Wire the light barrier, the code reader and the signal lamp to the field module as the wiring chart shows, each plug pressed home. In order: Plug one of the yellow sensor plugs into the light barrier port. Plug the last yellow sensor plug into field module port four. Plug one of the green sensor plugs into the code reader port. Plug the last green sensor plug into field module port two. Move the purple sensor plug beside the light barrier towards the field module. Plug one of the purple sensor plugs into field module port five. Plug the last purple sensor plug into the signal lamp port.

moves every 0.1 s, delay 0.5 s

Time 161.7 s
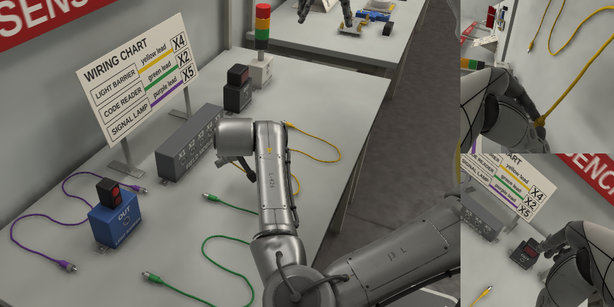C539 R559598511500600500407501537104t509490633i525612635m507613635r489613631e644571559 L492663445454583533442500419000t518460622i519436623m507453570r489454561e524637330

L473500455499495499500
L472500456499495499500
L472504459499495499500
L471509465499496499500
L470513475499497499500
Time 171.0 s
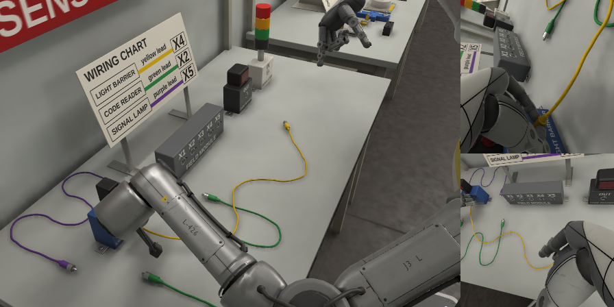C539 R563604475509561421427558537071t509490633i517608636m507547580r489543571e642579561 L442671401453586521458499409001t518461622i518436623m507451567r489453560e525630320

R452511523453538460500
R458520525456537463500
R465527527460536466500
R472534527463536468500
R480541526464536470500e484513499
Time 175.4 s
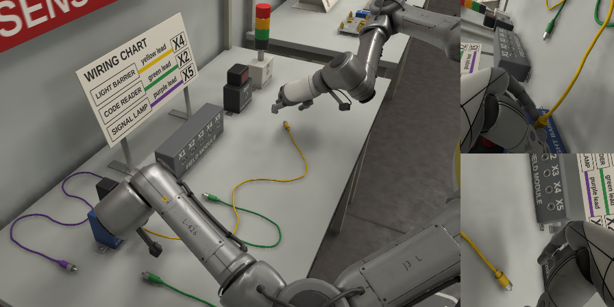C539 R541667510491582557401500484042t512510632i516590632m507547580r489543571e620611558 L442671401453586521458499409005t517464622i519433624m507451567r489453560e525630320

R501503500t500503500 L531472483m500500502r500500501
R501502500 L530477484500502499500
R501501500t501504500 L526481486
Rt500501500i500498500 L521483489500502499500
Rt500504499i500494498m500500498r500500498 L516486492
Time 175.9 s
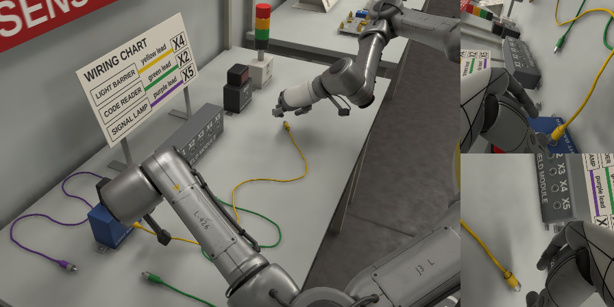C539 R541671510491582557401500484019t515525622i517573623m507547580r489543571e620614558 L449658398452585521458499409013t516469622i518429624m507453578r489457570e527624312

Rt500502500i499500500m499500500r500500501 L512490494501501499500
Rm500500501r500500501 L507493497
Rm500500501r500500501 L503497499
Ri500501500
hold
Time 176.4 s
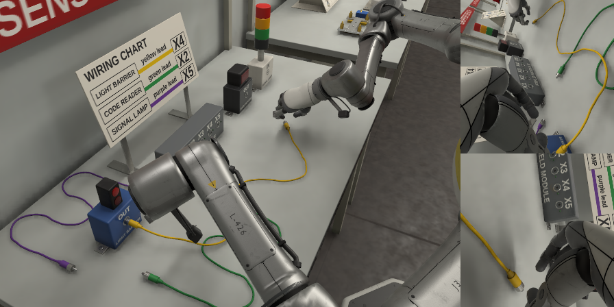C539 R541672510491582557401500484014t516529622i518571624m507547580r489543571e620615558 L464646390453585523455500411013t516469622i518429624m507453580r489457571e535617298

R501500501
R501504501
R501508501
R501512500
R501514500e498506498
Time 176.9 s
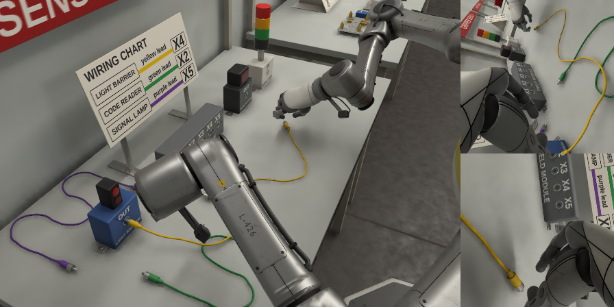C539 R541672510491582557401500484012t516531622i518571624m507547580r489543571e620615558 L467643388454585524454501411013t516469622i518429624m507453580r489457571e537615296

R501514500
R501512500
R501509501
R501506501
R501503500
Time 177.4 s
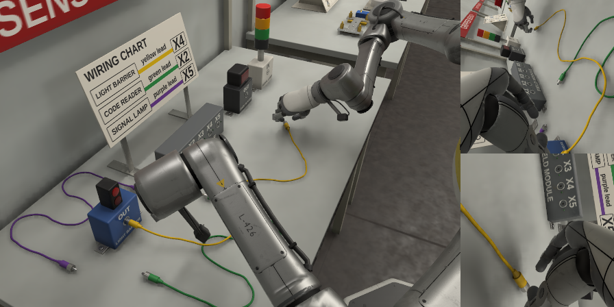C539 R541675510491582557401500484012t516531622i518570623m507547580r489543571e620617557 L467643388454585524454501411013t516469622i518429624m507453580r489457571e537615296

hold
hold
R501500500t500503500i500497500
R501501500t501505500i501496500
hold
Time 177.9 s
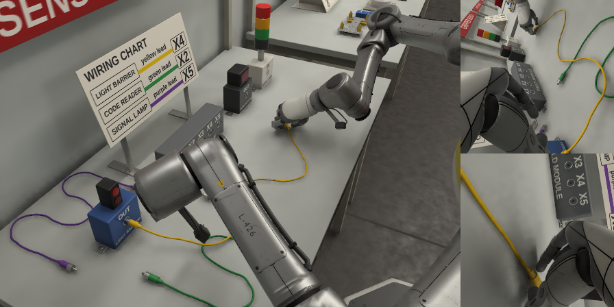C539 R541682510491582557401500484012t516531622i518570623m507547580r489543571e620620557 L467643388454585524454501411013t516469622i518429624m507453580r489457571e537615296

R501501500t501505500i501496500
Rt501505500i500496500
Ri500496500
Rt501505500i500496500
Rt500504499i500497499
Rt501511496i502489495m500500497r500500497
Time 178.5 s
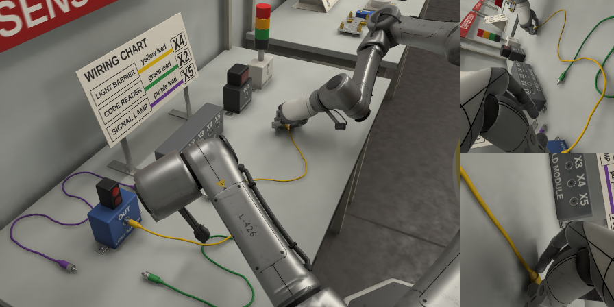C539 R541682510491582557401500484006t517535622i519568623m507547580r489543571e620621557 L467643388454585524454501411013t516469622i518429624m507453580r489457571e537615296

R502500501t502517492i504482490
R502493500t502519492i504481490m500500496r500500497
R501484500t502519492m500500497r500500497
R500472500500499500500t501514495i499487494m500500497r500500497
R498464498500497500500t501508498i495492497m500500497r500500497
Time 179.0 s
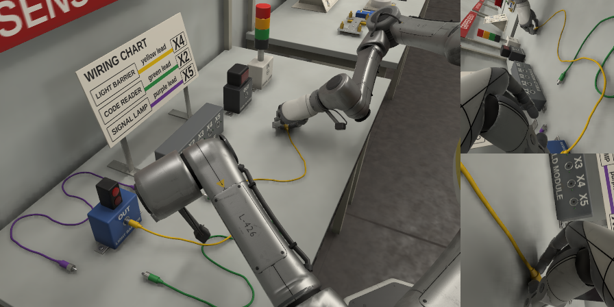C539 R541682510491582557401500484001t518539622i518566624m507547580r489543571e620621557 L467643388454585524454501411013t516469622i518429624m507453580r489457571e537615296

R489465488498490499500m500500497r500501497e494475501
R478471476496483499500t501508497i499492497m500500497r500501497e488477498
R468483468495477499500t502510496i501491496m500500497r500501497e483482495
R463494465495473498500t502512495i501489495m500500497r500501497e481491493
R461498465495472497500t502514494i502487494m500501497e478493491
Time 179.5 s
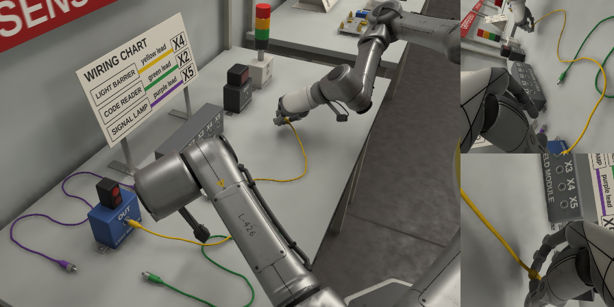C539 R541676510491582557401500484000t518541622i525564623m507547575r489544566e620617557 L467643388454586524454501411013t516469622i518429624m507453580r489457571e537615296

R461498465494472498500t503516493i503485493r500501499e475489489
R462503468495473498500t502518492i503484492m500501499r500501499e473491486 Le498499502
R462509473496475497500t503520490i504482490m500501499
R463513484496481497500t503520490
R465512494497486499500t503520490
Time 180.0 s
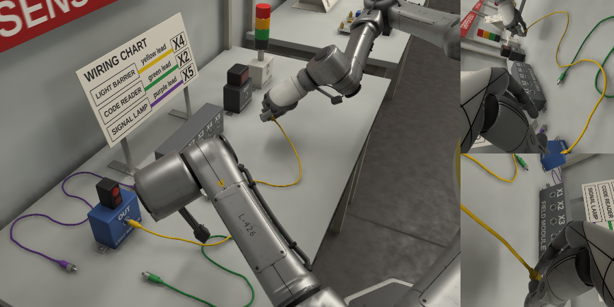C539 R525664494474586544415502447000t518540623i519565623m507547570r489545561e613606556 L466643388454585524454501411013t516469622i518429624m507453580r489457571e537615296

R470508502498492500500t503519491
R475505507499496500500
R482502508
R489501507
R495500505t503517492i502484492
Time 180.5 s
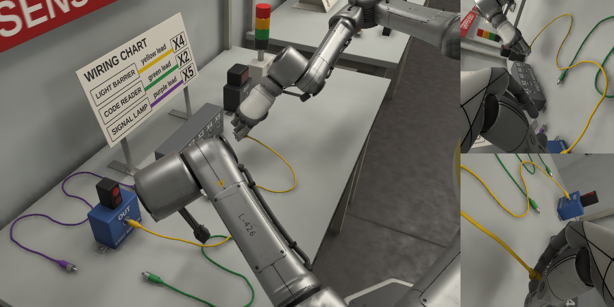C539 R503668480465590525445502416000t518540622i519565623m507549568r489546560e598601548 L466644388454586524454501411013t516469622i518429624m507453580r489457571e537615296

Rt502512495i501490495r500501500
Rt502509496i501493497
hold
R501500500500500501500
R501500501502499504500
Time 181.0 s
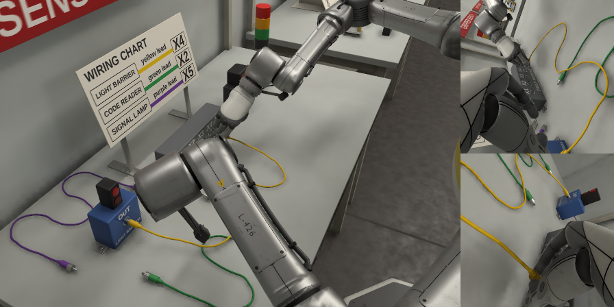C539 R492671482464591522450501413000t518540622i520565623m507549567r489546560e591597542 L467643388454585524454501411013t516469622i518429624m507453580r489457571e537615296

R500501502504499508500
R499501503504499508500
R498501503503499506500t502510496i501491496
R497500502502500504500t502509497i501492497
R497500502
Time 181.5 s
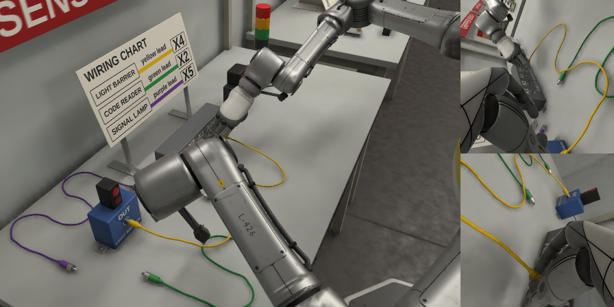C539 R491671482463590522450501413001t518540622i519565623m507549567r489547560e590598542 L467643388454585524454501411013t516469622i518429624m507453580r489457571e537615296

R498500502
R499499502
R499499502
Rt502510496i501491496
R499500501t502512495i501489495
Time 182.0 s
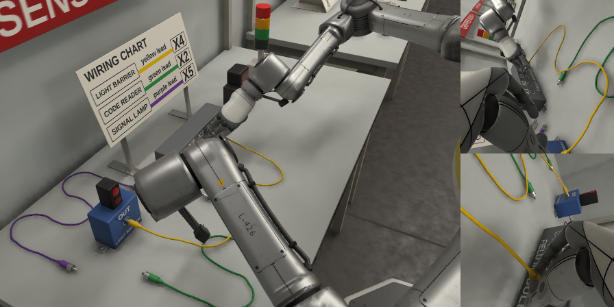C539 R489671484453584527451501413001t518540622i519565623m507549567r489547560e593605544 L467643388454585524454501411013t516469622i518429624m507453580r489457571e537615296

R499500501t502514494i502488494
R499500501t503516493i503486493
Rt503518492i503484492
Rt503520491i503482491
R499500501t503520491 L501499500
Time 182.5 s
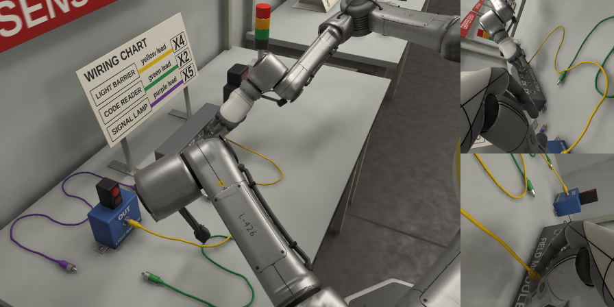C539 R488671484453584527451501413001t518540622i519565623m507549567r489547560e592605543 L467643388454585524454501411013t516469622i518429624m507453580r489457571e537615296

Rt503520491
Rt503520491
hold
R499500502
hold
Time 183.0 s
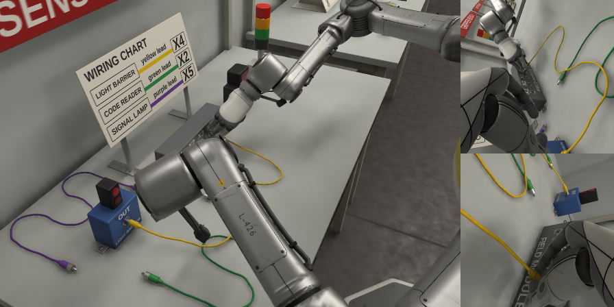C539 R488672484453584527451501413001t518540622i518565623m507549567r489547560e592605543 L467643388454585524454501411013t516469622i518429624m507453580r489457571e537615296

R498499502
R497499502
R497500503
R496500503
R495499504
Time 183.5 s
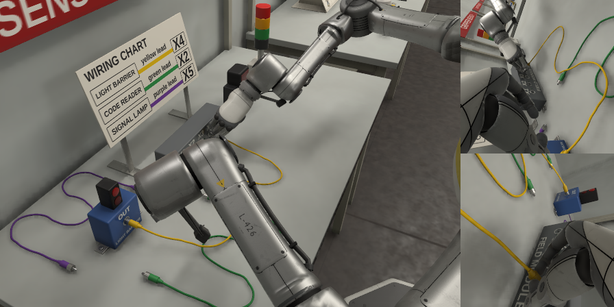C539 R488672485453584527451500413001t518540622i519565623m507549567r489547560e592605543 L467643388454585524454501411013t516469622i518429624m507453580r489457571e537615296

R495499504
R495500504
R495499504
R495499504
R493499505
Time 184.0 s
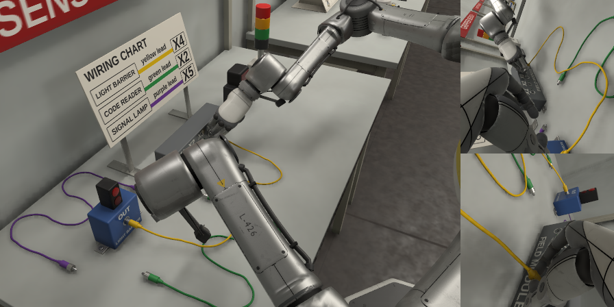C539 R487672485453584527451500413001t518540622i519564623m507549567r489547560e591605543 L467643388454585524454501411013t516469622i518429624m507453580r489457571e537615296

R493500505
R501500500t502520491i503483491
R502500500t502520491
Rt502520491
Rt502520491
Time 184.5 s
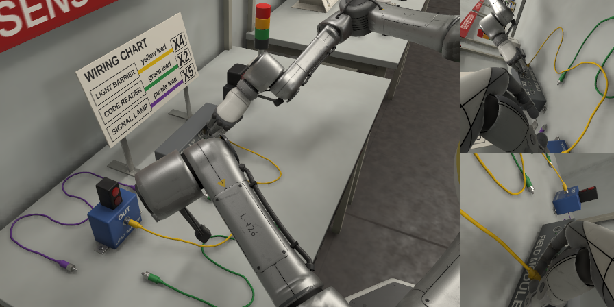C539 R486672485453584526451500413001t518539622i519564622m507549567r489547560e591604542 L467643388454585524454501411013t516469622i518429624m507453580r489457571e537615296

Rt502520491
Rt502520491
R501500499500499500500t502520491
R502500499t503520491
R503500498t503520491
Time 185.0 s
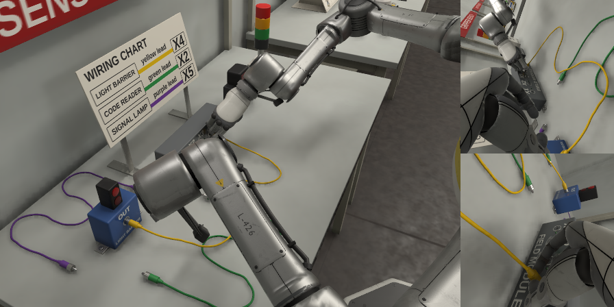C539 R486672486453584527451500413001t518539622i522563622m507549567r489547560e591605542 L466643388454585524454501411013t516469622i518429624m507453580r489457571e537615296

hold
R504500498
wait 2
R503500498t502513495i500489495 L505496490
R502500498t500502499i500498499 L509494479
Rt500499500i500501500 L514492467
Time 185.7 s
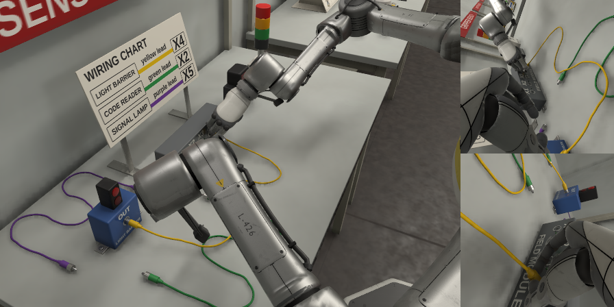C539 R486672485453584527451500413001t518539622i522563622m507549567r489547560e591605542 L466643388454586524454501411013t516469622i518429624m507453580r489457571e537615296

R502500499 L516490460
Rt500499500i500501500 L517489459
Ri500501500 L517490460
Rt499497500i500504500 L515491466
R502498500t499493499i499506500m500499505r500498504 L513493472
R504492499i498505501m500499506r500499505 L510494479e513484492
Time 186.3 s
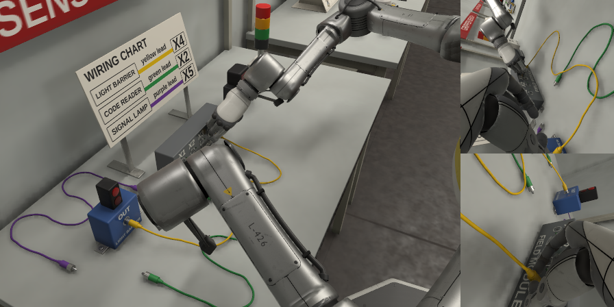C539 R486672485453584527452500413003t518538622i521564623m507549567r489547560e591605542 L470642380454585524455501411013t516469622i518429624m507453580r489457571e543611289

R506484497t499497500i497502501m500500506r500499506 L507495484e509488495
R508477490m500500507r500499506 L505497491e504495498
R508475480500499500500m500500506r500499505
R504483465500498501500m500499505r500498504
R499491453501498501500
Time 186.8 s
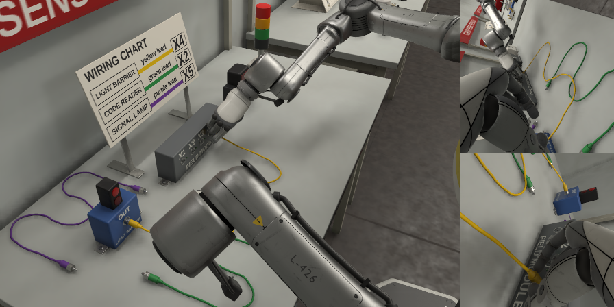C539 R487672485453584526452500412008t517534622i521568623m507548568r489547561e591605542 L478637360454585524454501411013t516469622i518429624m507453580r489457571e558600277

R497497448501498501500
R497498447501498501500m500500501r500500501
R497500448500498501500 L502498501
R498501450500498502500e475511469
R499508455e478513470
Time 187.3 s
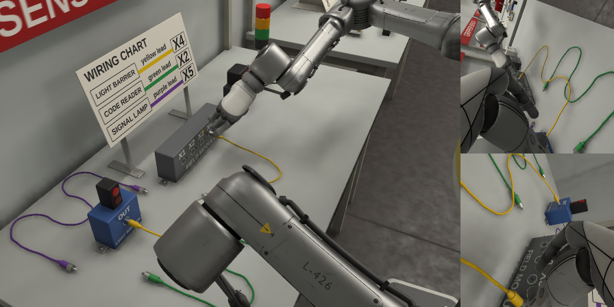C539 R489662475452584526453500412012t516531622i518571624m507547579r489544570e590600541 L480636355454585524454501411013t516469622i518429624m507453580r489457571e561595275

R500514462500499501500
R501518471
R501517480500499501500
R501515488
R501511492
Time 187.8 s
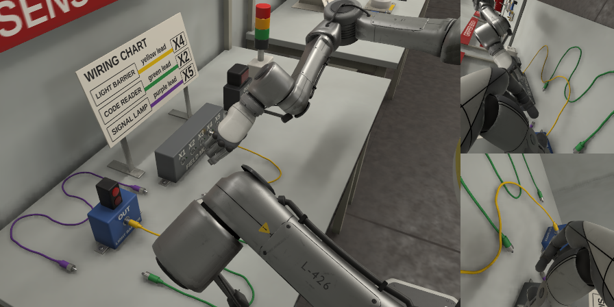C539 R487662447450583525456501410012t516531622i518571624m507547580r489544571e576606526 L479636356454586524454501411013t516469622i518429624m507453580r489457571e561595275

R501506496 L502499500
hold
hold
hold
hold
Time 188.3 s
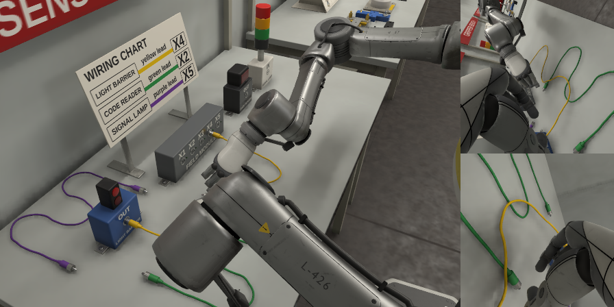C539 R487671432449582525457501410012t516531622i518571624m507547580r489544571e570615516 L479636356454586524454501411013t516469622i518429624m507453580r489457571e561595275

hold
L502499501
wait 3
R498499503
R494500505
R490503507
R489506507
R493512505
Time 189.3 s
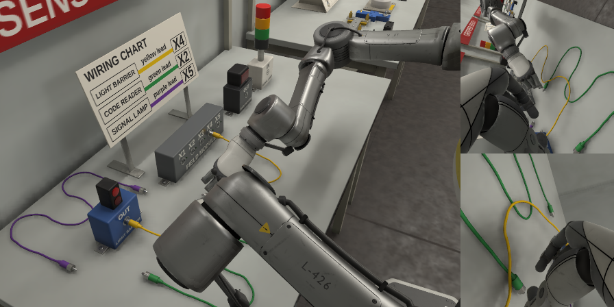C539 R487672431449582525457501410012t516531622i518571624m507547580r489544571e570616515 L480636356454585524454501411013t516469622i518429624m507453580r489457571e561595275

R498517502
R503517499
R506513498
R508507497
R510501496
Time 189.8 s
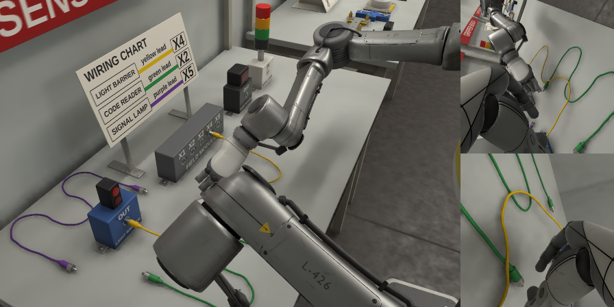C539 R482674433449582525457501410012t516531622i518571624m507547580r489544571e569617514 L480636356454585524454501411013t516469622i518429624m507453580r489457571e561595275

R509499497
R507499498
hold
hold
hold
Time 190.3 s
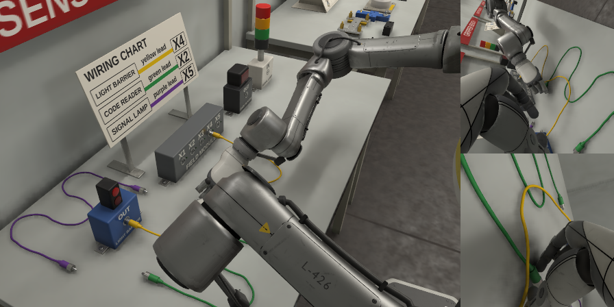C539 R483682433449582525457501410012t516531622i518571624m507547580r489544571e570623513 L480636356454585524454501411013t516469622i518429624m507453580r489457571e561595275

hold
R502500500t501504500i500496500
R502502500t501505500i500495500
Rt501505500i500495500
Rt501506500i501495500
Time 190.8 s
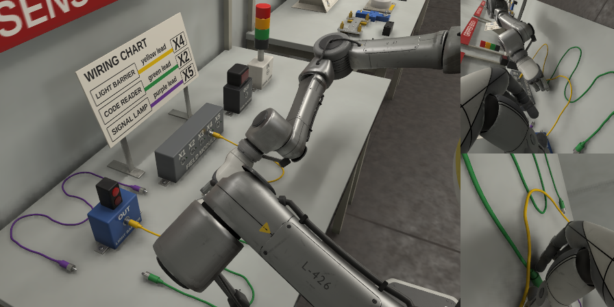C539 R486682432449582525457501410012t516531622i518571624m507547580r489544571e571624513 L480636356454586524454501411013t516469622i518429624m507453580r489457571e561595275

Rt501505500i501495500
Rt501506500i501495500
R501502502t501504499i501496499
Rt501512495i502488494m500500497r500500498
Rt502519491i504481490r500500497
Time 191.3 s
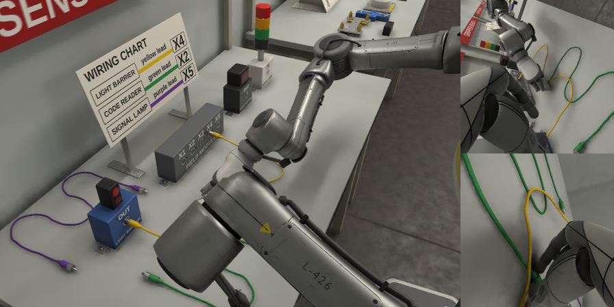C539 R486682431448582525457500410006t517535623i518568624m507547580r489544571e571625513 L480636356454585524454501411013t516469622i518429624m507453580r489457571e561595275

R501500502t502521491i504479489m500500496r500500497
R501493501t502521491m500500497r500500497
R502485501t502520491m500500497r500500497
R502471502t502518492i502482491m500500497r500500497e496476504
R505463504t501513495i501488495m500500497r500500497e497469507
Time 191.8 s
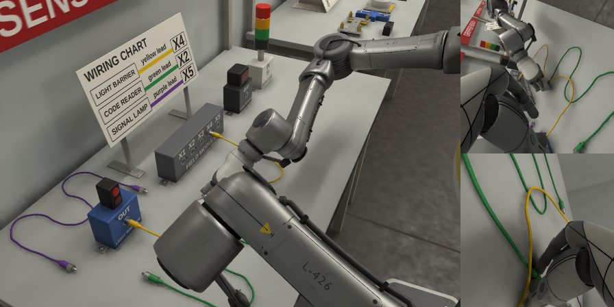C539 R486682431448582524457500409001t518539623i519566624m507547580r489544571e571625513 L480636356454585524454501411013t516469622i518429624m507453580r489457571e561595275

R510464517t501511496i500490496m500500497r500501497
R515470532500501499500t501511496m500500497r500501497
R520483544t501513495i501487494m500500497r500501497
R523494550499501499500t502515494i502485493m500501497
R524499550t502517493i503484492r500501498
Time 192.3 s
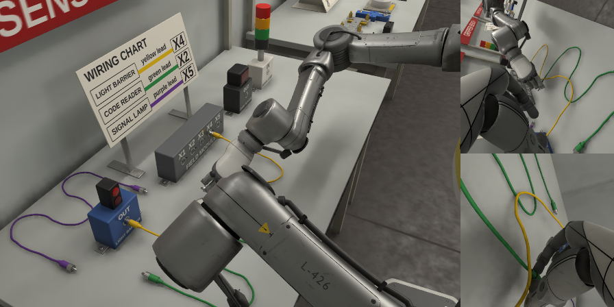C539 R486673432448582525457500410000t518540622i523564623m507547574r489544566e570619515 L479636356454586524454501411013t516469622i518429624m507453580r489457571e561595275

R525499548500501498500t502519491i503482490m500501498
R525499546500502498500t502521490i503480489m500501499r500502499e534487531
R525499545t502521491e536486529
R525499547500501498500t502521491
R525499549499501498500t502521490
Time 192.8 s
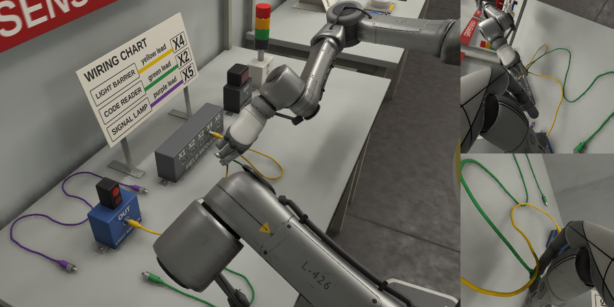C539 R495663452449583525456500410000t518540623i519564624m507548569r489545561e580608531 L480636356454585524454501411013t516469622i518429624m507453580r489457571e561595275

R524500549499502499500t503522490
R523501548t502520491i503482491
R523501548500501498500t502518492i503484492
R524500547t502519491i503483491
R523499547500501499500t502521490i504481490
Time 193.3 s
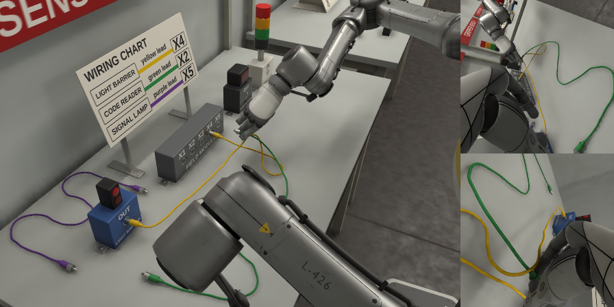C539 R507663475451584525455501411000t518540623i519564624m507549568r489547560e600602549 L480636356454585524454501411013t516469622i518429624m507453580r489457571e561595275

R522500547499502499500t502522490i504480489
R520504547t502520491i504482491
R517509546500501498500t501514494i502487494
R507513541t501511496i501490496e504481498
R497515534500501499500t501512495i502489495e488485495
